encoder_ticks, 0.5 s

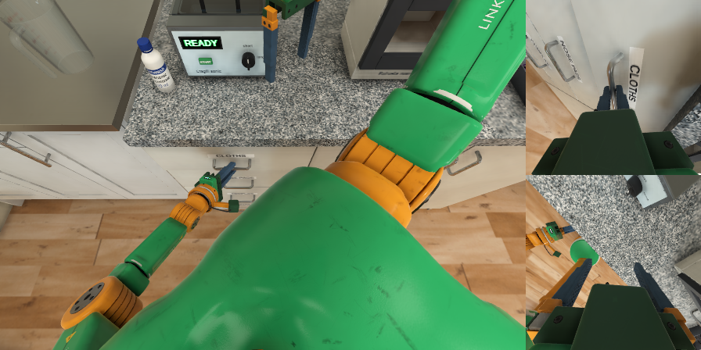R joints -8 125 13 98 125 -88 14, 314 -329 1063, 0 0 -100, 0 -100 0, 80. L joints 41 -1 -96 53 -139 2 -69, 359 -177 756, 31 -79 -54, 40 -40 82, 10. Torso joints 802. Camera 96 -46 1347, 28 -28 -92, -71 -70 0
1958,3474,2198,3161,3472,1043,2207,80,2509,2033,955,2652,463,2075,1259,10,802

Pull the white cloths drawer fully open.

1965,3473,2196,3168,3471,1042,2212,80,2196,2305,1240,3066,355,2229,1031,0,803
